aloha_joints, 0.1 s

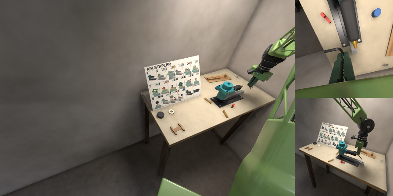R joints 11 43 87 3 50 33, 928 -153 121, 0 4 -100, 71 70 3, 5. Torso joints 589. Base. Head 23 45. Camera 14 227 692, 65 28 -71, 40 -92 0
[0.185, 0.746, 1.527, 0.048, 0.875, 0.579, 0.05, 0.589, 0.000, 0.000, 0.000, 0.407, 0.783]

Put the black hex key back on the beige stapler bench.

[0.177, 0.756, 1.553, -0.078, 0.757, 0.922, 0.00, 0.588, 0.000, 0.000, 0.000, 0.407, 0.784]
